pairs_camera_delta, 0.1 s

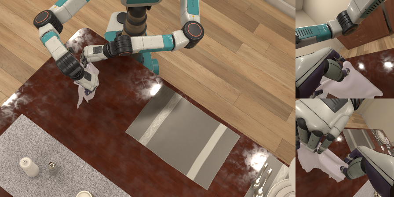R -273 -56 1476, -37 38 85, 93 15 33, 0, tips 17 46 120, 21 62 122, 4 54 123, -13 54 120, -28 56 107. L -267 -175 1531, -36 37 86, 93 15 33, 7, tips 17 -44 121, 21 -80 124, 4 -52 125, -13 -61 120, -28 -62 108. Camera 1557, 12 -40 -91

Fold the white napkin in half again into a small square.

R: position x=-16 y=+0 z=-2 rotation rx=+0.2 ry=+0.9 rz=-0.3 thumb thumb_x=-1 thumb_y=+6 thumb_z=-3 index index_x=+0 index_y=-2 index_z=+0 middle middle_x=+0 middle_y=-2 middle_z=-2 ring ring_x=+0 ring_y=+1 ring_z=+0 little little_x=+0 little_y=+0 little_z=+0 | L: position x=-16 y=-2 z=-2 rotation rx=-0.1 ry=+0.6 rz=-0.4 grip=-7 thumb thumb_x=-1 thumb_y=-6 thumb_z=-3 index index_x=+0 index_y=+0 index_z=+0 middle middle_x=+1 middle_y=+8 middle_z=-4 ring ring_x=+0 ring_y=+0 ring_z=+0 little little_x=+0 little_y=+0 little_z=+0
